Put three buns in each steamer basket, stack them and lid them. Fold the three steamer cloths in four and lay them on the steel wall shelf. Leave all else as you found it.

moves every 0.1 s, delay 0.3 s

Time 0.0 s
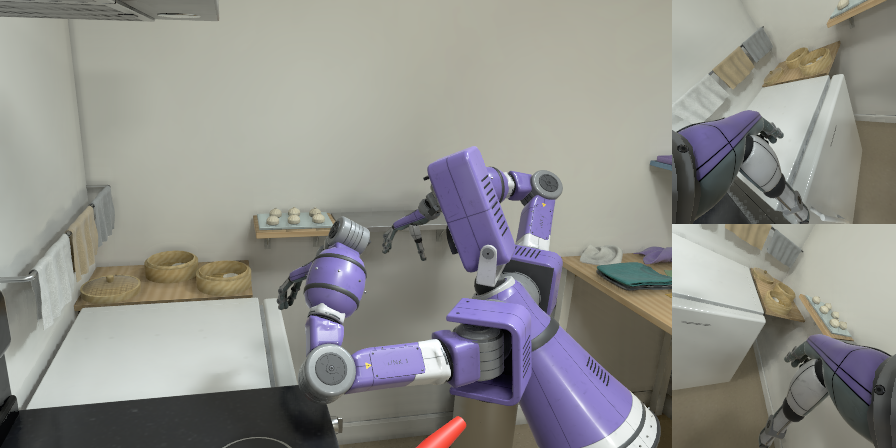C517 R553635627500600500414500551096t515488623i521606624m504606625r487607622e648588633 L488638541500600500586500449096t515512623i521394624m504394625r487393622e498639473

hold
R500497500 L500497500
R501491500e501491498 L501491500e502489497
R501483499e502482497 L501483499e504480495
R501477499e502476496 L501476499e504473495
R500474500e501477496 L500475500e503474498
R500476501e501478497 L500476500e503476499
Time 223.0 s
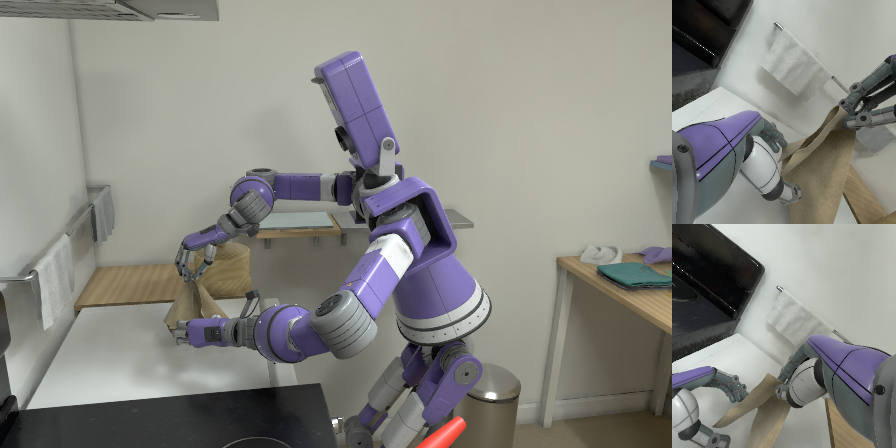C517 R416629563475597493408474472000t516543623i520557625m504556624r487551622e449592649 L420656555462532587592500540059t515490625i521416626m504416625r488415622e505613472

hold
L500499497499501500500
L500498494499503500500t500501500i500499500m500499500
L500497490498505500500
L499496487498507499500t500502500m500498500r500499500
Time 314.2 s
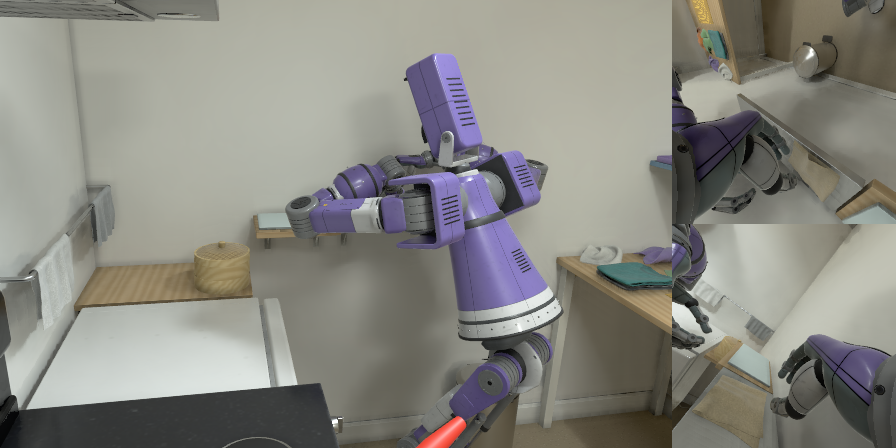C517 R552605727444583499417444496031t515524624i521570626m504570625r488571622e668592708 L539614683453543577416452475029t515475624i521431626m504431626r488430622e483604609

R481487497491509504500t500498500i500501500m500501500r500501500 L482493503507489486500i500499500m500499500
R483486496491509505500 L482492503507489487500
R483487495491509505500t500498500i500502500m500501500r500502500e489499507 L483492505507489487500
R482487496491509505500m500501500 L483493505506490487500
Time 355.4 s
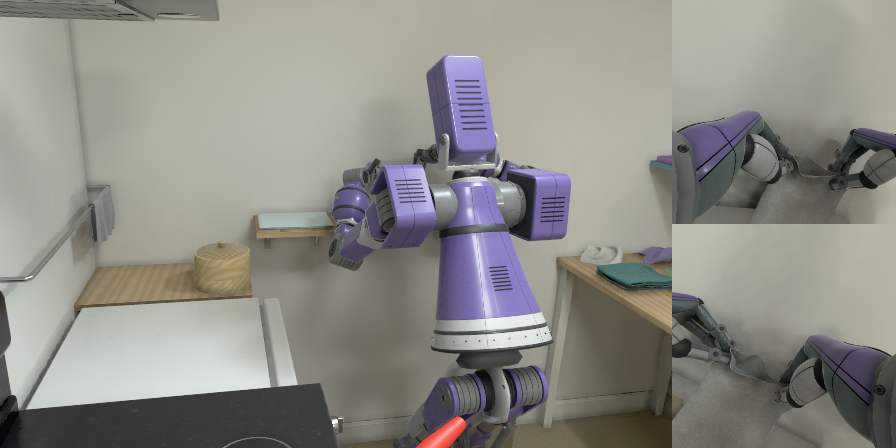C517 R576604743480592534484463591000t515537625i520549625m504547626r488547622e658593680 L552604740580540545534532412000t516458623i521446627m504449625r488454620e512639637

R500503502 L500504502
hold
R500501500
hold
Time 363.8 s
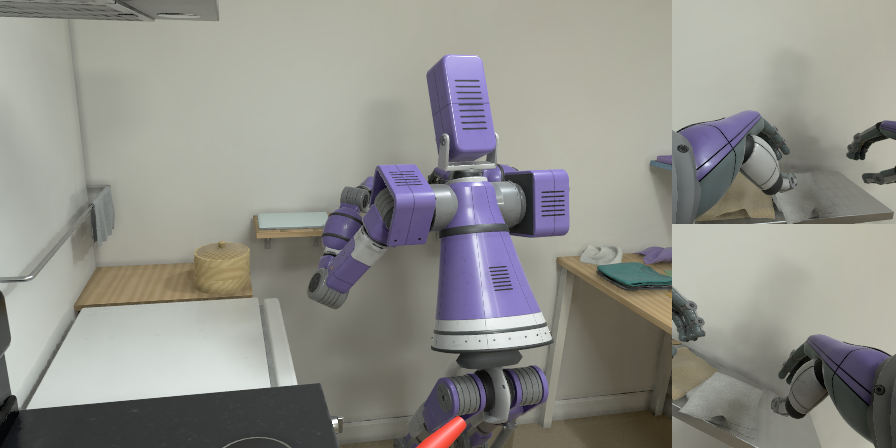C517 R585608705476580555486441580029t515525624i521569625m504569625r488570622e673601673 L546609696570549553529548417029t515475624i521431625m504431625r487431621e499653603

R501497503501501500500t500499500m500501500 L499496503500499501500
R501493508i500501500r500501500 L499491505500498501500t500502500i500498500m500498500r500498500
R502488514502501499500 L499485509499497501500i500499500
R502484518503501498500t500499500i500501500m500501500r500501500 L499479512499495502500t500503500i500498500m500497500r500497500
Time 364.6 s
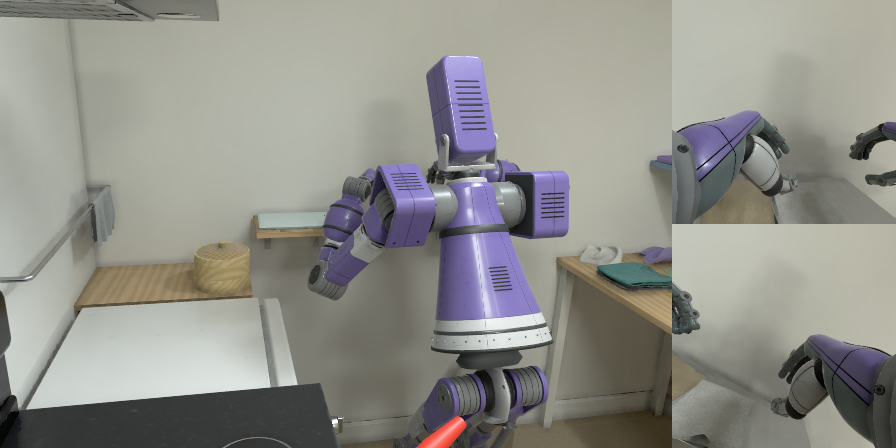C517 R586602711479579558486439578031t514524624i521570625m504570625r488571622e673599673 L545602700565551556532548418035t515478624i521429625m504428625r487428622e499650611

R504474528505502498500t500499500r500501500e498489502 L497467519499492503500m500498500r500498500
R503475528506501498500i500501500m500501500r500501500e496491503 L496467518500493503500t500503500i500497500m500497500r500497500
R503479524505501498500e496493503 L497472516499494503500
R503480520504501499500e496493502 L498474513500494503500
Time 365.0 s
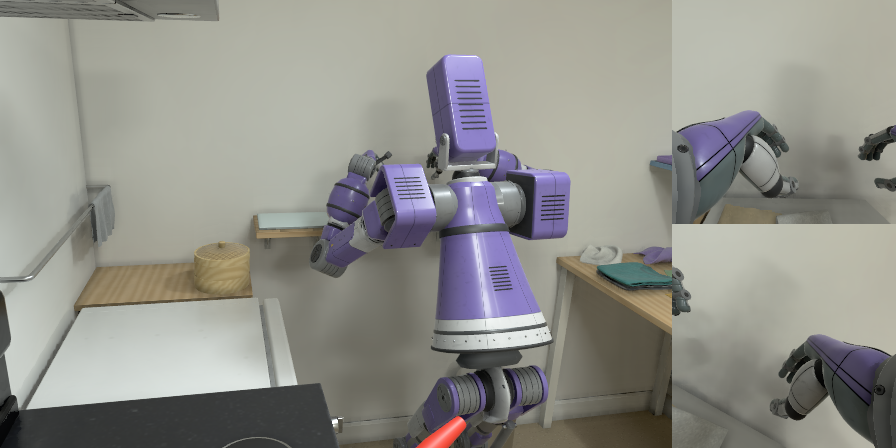C517 R587591723482575564486434574034t515522624i521571625m504571626r487572622e672595674 L543588708556556561538549421040t515481624i521425625m504426625r487425622e499640627

R502485515503501499500 L499481509500495502500
R501491511 L499488506500497502500
R500495506502500500500 L499493504
hold
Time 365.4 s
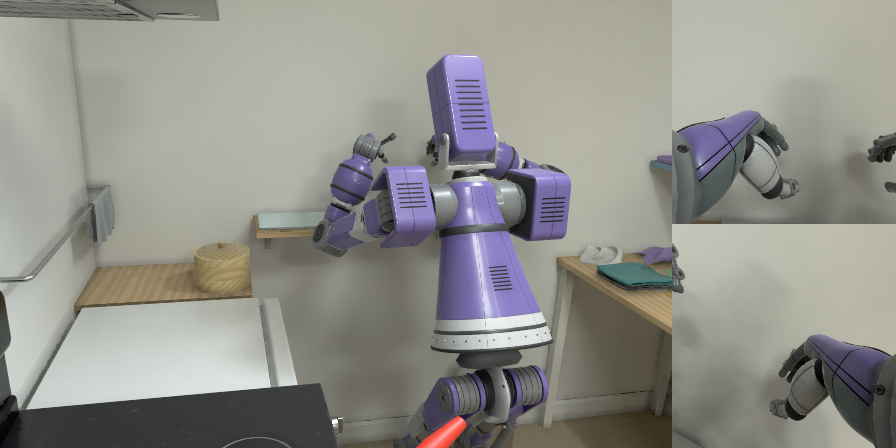C517 R588582733485572568485430570035t515522624i521572625m504572626r487572622e671591675 L541577715548558565543549424045t514483624i521423625m504423625r487423622e501628638

hold
hold
B500500502
B501500507
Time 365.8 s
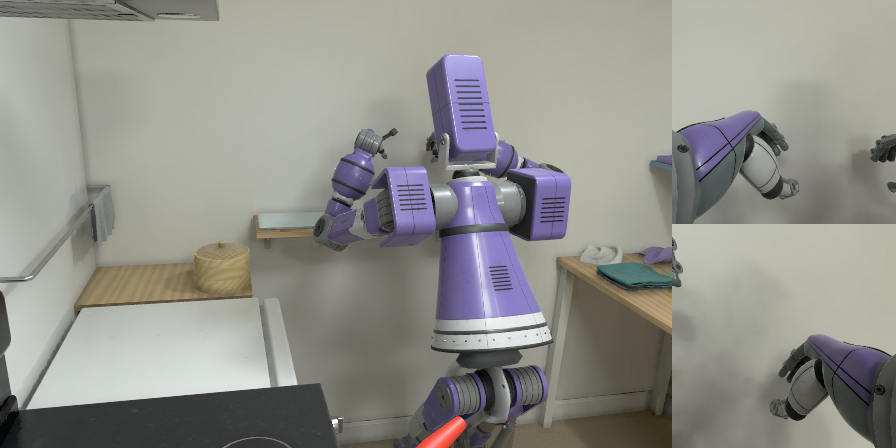C517 R588581735485570570485429569035t515522624i521572625m504572626r487572622e670590675 L541575716547559566543550425045t514483624i521423625m504423625r487423622e501625641

B502500514
B503499522
B503499530
B504499538
B505499545
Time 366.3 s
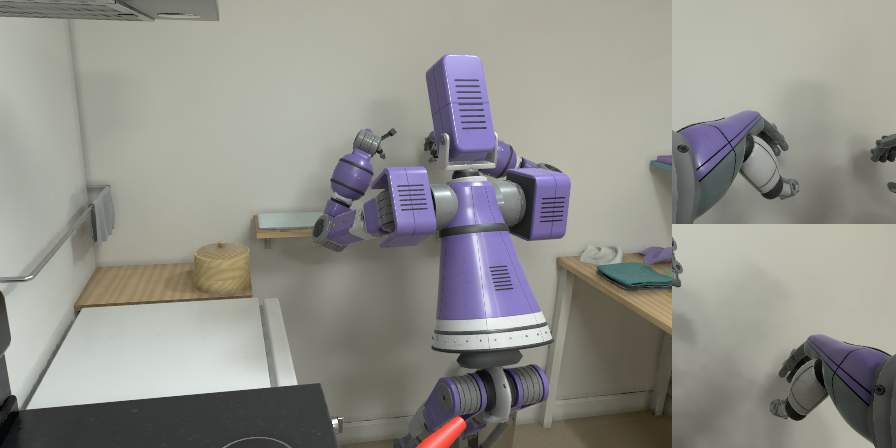C517 R585581735484570569484429568035t515522624i521572625m504572626r487572622e668591677 L538575715545559567545550426045t514483624i521423625m504423625r487423622e500625639

B506498552
B506498558
B507499564
B507499569
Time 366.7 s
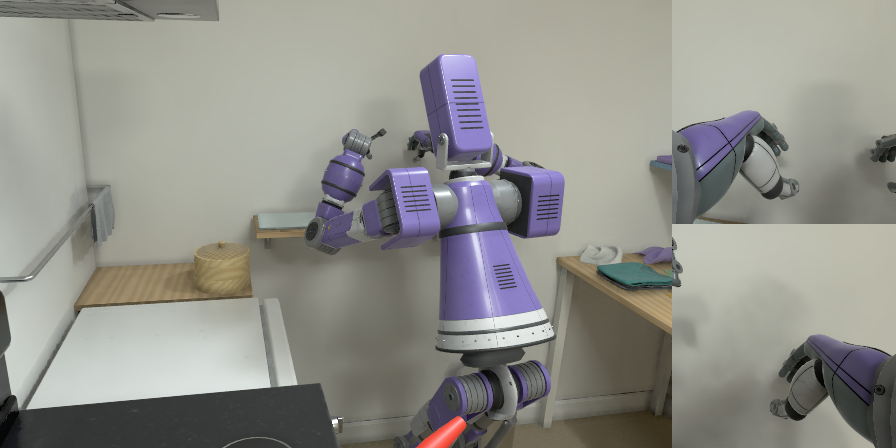C517 R569581736477570567477429566035t515522624i521572625m504572626r487572622e658591686 L525575711538559571552550431045t514483624i521423625m504423625r487423622e494625631

B508498575
B509498579
B509498582
B509498584
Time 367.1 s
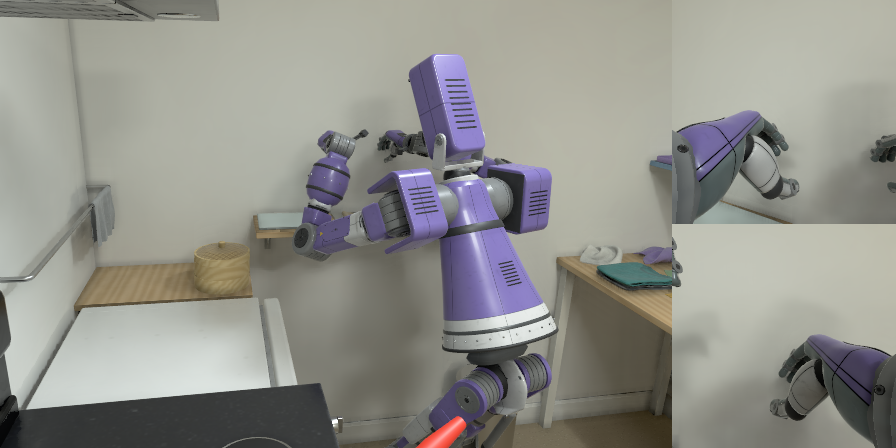C517 R542581732465570562466429561035t515522624i521572625m504572626r487572622e637591699 L502575700525559577564550441045t514483624i521423625m504423625r487423622e486625616

B509498586
B510498589
B510498588
B510498587
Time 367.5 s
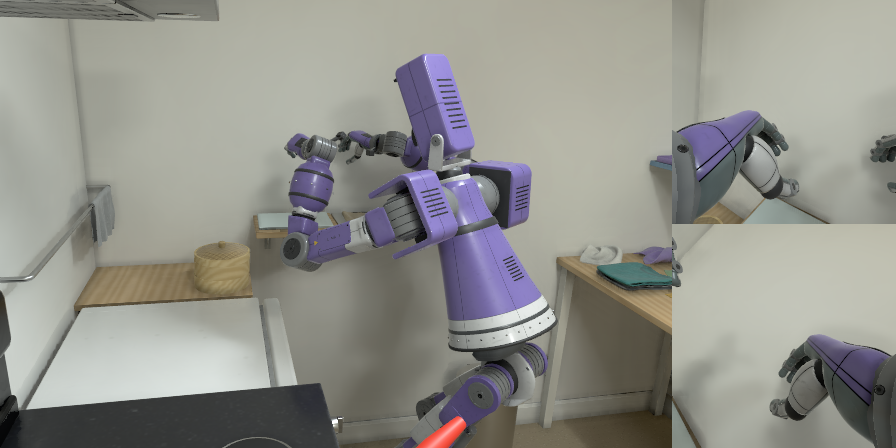C517 R508581721452570552453429552035t515522624i521572625m504572626r487572622e608591710 L477575680507559581575550457045t514483624i521423625m504423625r487423622e481625595

B510498588
B509498584
B509498582
B509498581
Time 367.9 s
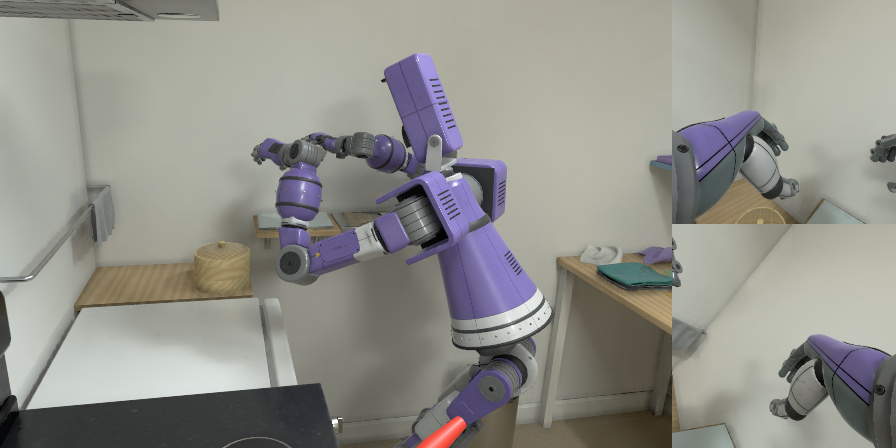C517 R474581699440570538441429538035t515522624i521572625m504572626r487572622e574591715 L454575652486559580584550478045t514483624i521423625m504423625r487423622e480625570

B509498577
B508499573
B507499568
B507499563
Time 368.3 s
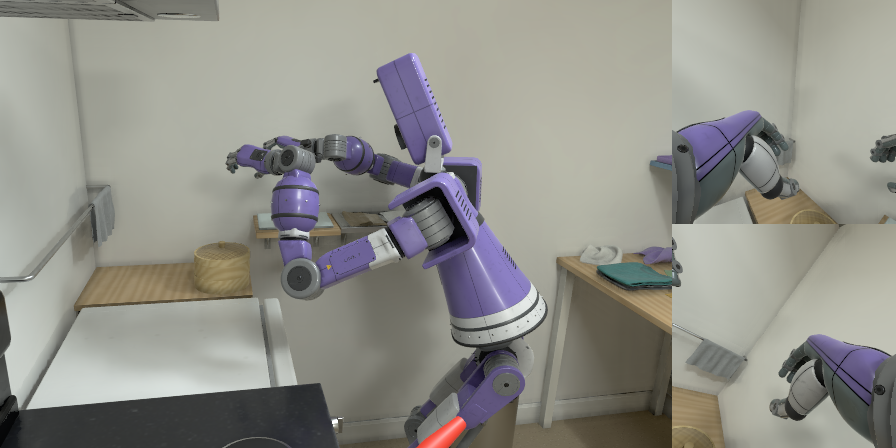C517 R449581672433570523434429523035t515522624i521572625m504572626r487572622e542591711 L441575621467559574587550499045t514483624i521423625m504423625r487423622e485625548

B506498558
B506498551
B505499542
B504499537
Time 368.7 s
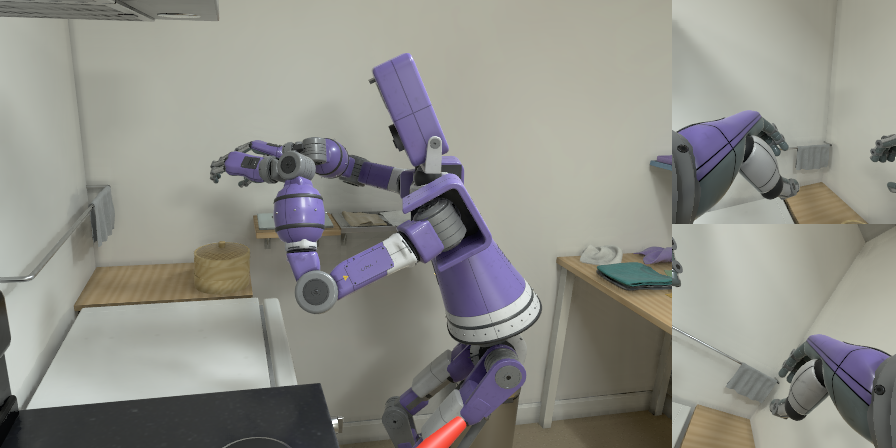C517 R433581644430570509430429509035t515522624i521572625m504572626r487572622e517591702 L435575594453559566585550516045t514483624i521423625m504423625r487423622e493625531

B503499529
B502499521
B501500513
B501500506
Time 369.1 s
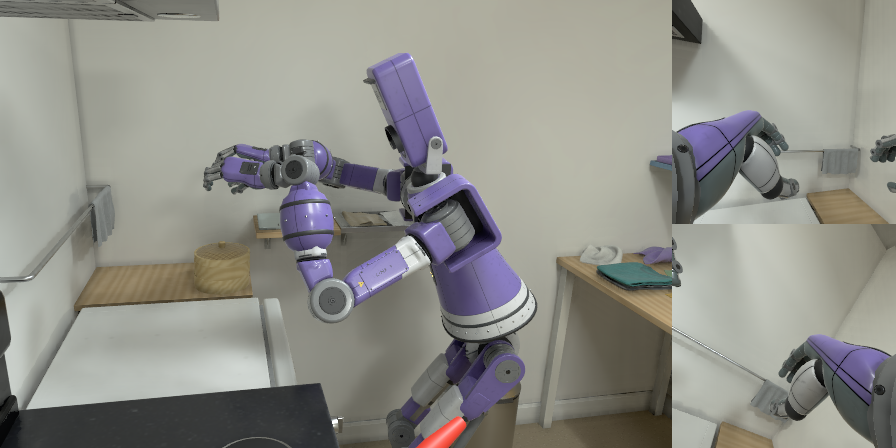C517 R425581626429570500430429500035t515522624i521572625m504572626r487572622e501591693 L435575575445559559582550527045t514483624i521423625m504423625r487423622e500625521

B504496504
B511490507
B519483514
B527476520
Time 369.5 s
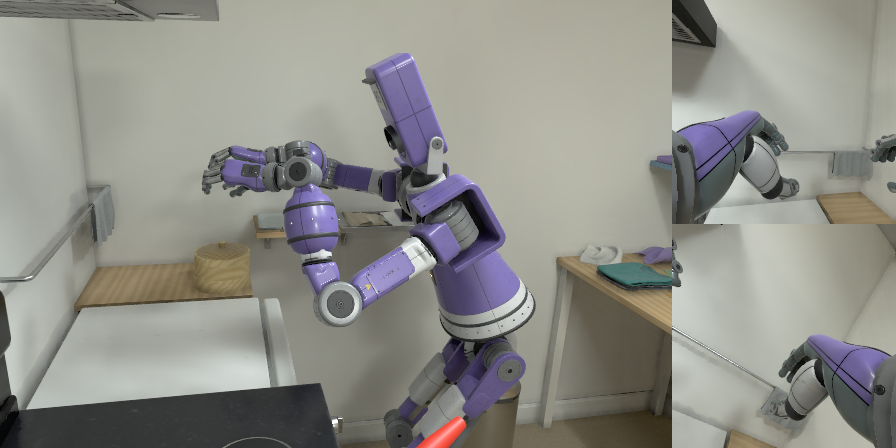C517 R424581619429570497430429497035t515522624i521572625m504572626r487572622e496591690 L435575569443559557581550531045t514483624i521423625m504423625r487423622e503625518

B532471524
B537467527
B538466527
B537467527
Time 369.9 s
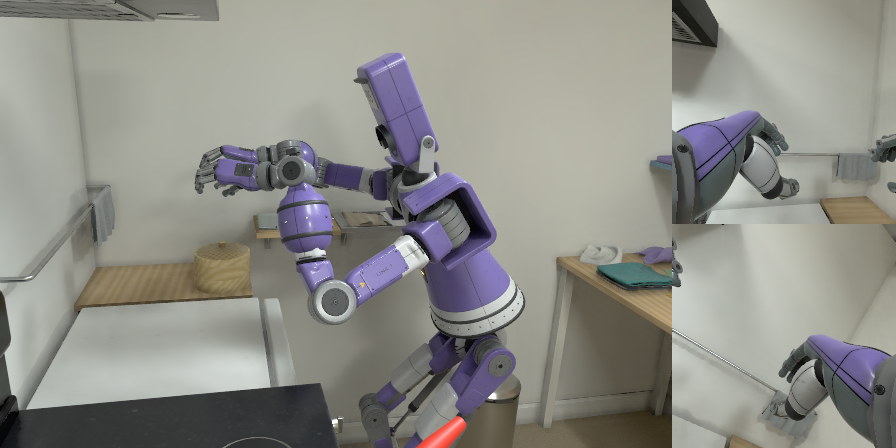C517 R416580619429570494430429494035t515522624i521572625m504572626r487572622e486591692 L429575570441559555580550533045t514483624i521423625m504423625r487423622e499625521

B534469526
B531473523
B524478518
B517484513
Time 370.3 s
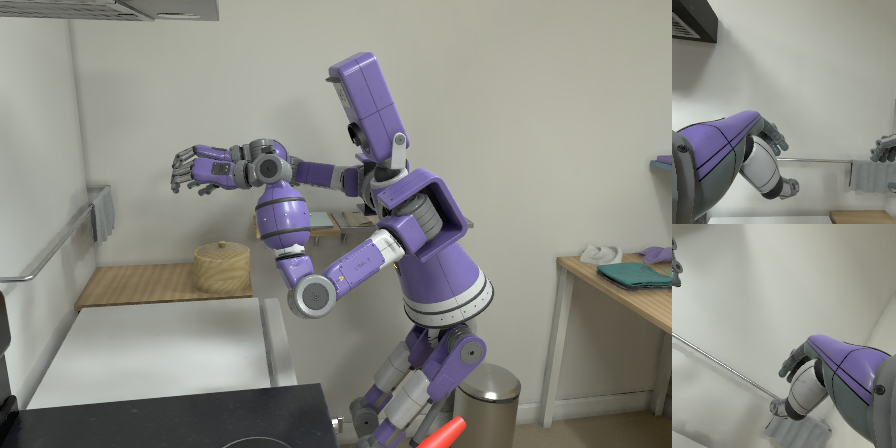C517 R398581619430570489431429489035t515522624i521572625m504572626r487572622e462591697 L414575571437559550577550539045t514483624i521423625m504423625r487423622e488625527

B509492507
L503499499
hold
hold
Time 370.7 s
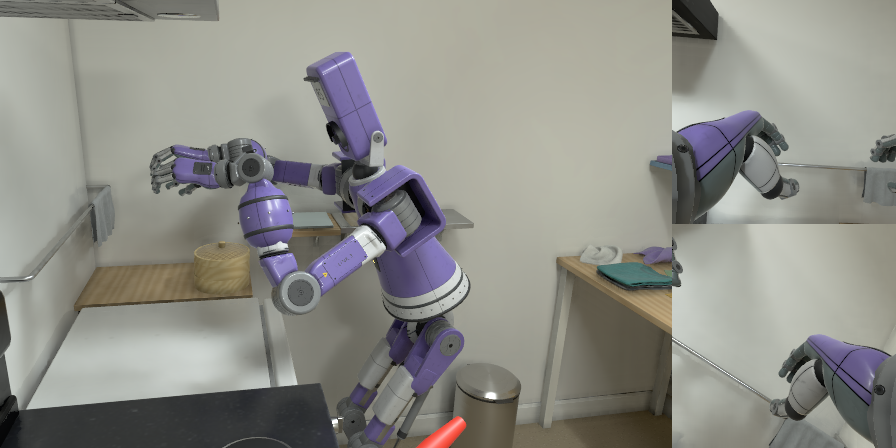C517 R385581618431570485431429485035t515522624i521572625m504572626r487572622e445591699 L404575571434559546575550544045t514483624i521423625m504423625r487423622e480625531

hold
hold
hold
hold
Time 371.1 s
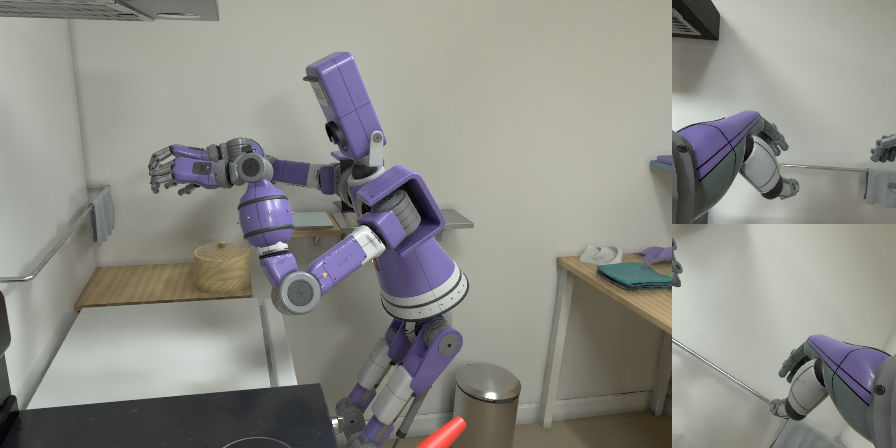C517 R385580617430570485431429485035t515522624i521572625m504572626r487572622e444591699 L405575570434559546575550544045t514483624i521423625m504423625r487423622e480625531

R496501503 L497500500
R491503507 L492501501501499500500
R486505511500500501500 L487501502502499501500
R482507514 L484501503502499501500
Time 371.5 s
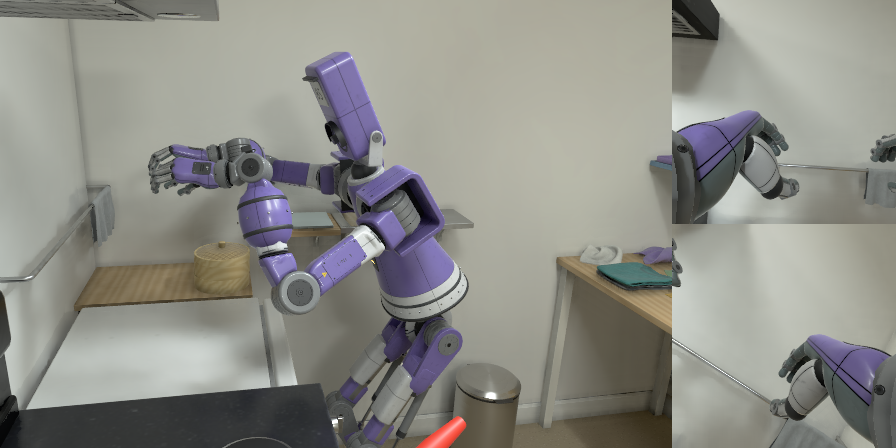C517 R385581617430570485431429485035t515522624i521572625m504572626r487572622e444591699 L404575570434559546575550544045t514483624i521423625m504423625r487423622e480625531

R475509519500500501500 L479503503503499501500
R470511523499500502500 L476503504503498501500
R467513526 L474504503504498501500
R467512526500500502500e507504510 L474502503504498502500
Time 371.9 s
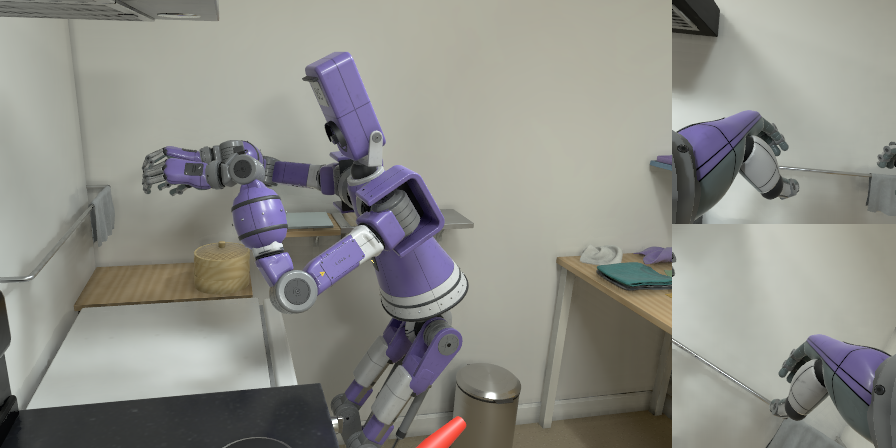C517 R378583622430570485432428485035t515522624i521572625m504572626r487572622e445592702 L399575571433557547574549546045t514483624i521423625m504423625r487423622e479625533

R467512525500500502500 L473503502504498502500
R469511523499500502500 L474503502503498502500
R468512524499501502500 L474503502503498501500e495493504
R468512525 L474503503504498501500e496490499
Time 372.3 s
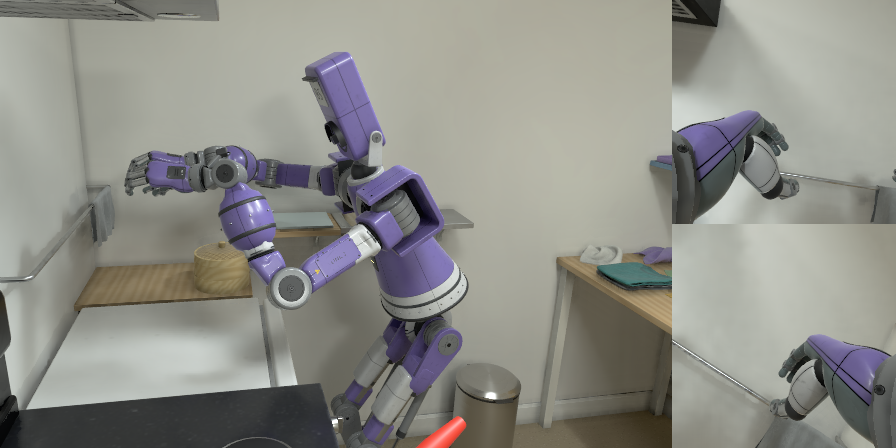C517 R364588632428568485434427485035t515522624i521572625m504572626r487572622e448595707 L388576572430553548572548550045t514483624i521423625m504423625r487422622e476625537

R469513524500500502500 L474503502504498502500e495491502
R469513524500500502500 L475503502504498502500e495492504
R473511521 L479503503503498501500e495490501
R477508517499500502500 L482502502503498501500e496489497
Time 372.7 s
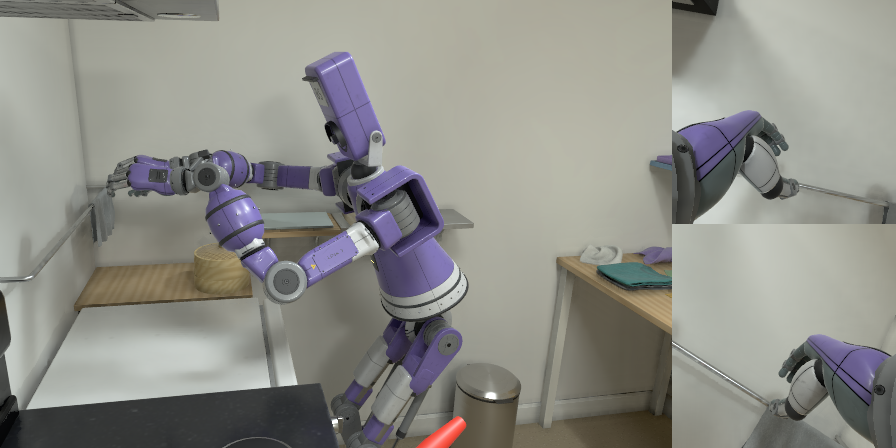C517 R350592641427566485435425486035t515522624i521572625m504572626r487572622e449597708 L376578572428550549570547555045t514483624i521423625m504423625r487422622e474623540

R483506512 L487502501e497491496
R487504509 L491501500501499501500e498493497
R494501505 L496500500
hold
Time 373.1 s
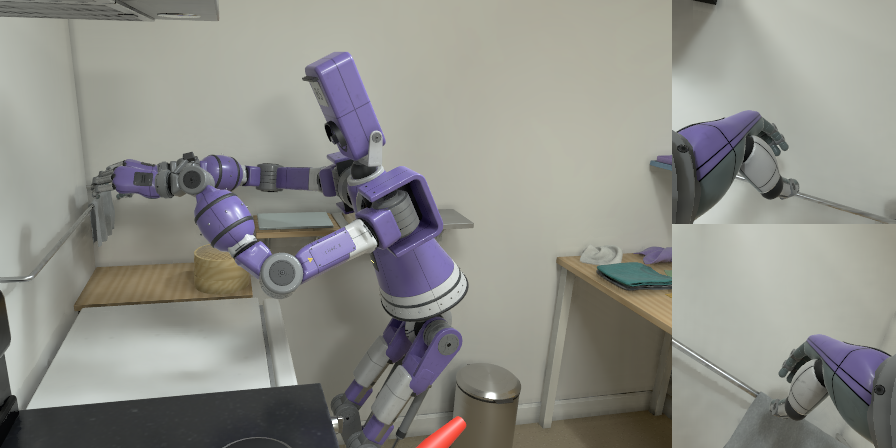C517 R339597649425565484437424487035t515522624i521572625m504572626r487572622e449599706 L368579573426546549567545558045t514483624i521423625m504423625r487422622e472619540

hold
hold
R496502500
R493505500
R489509499
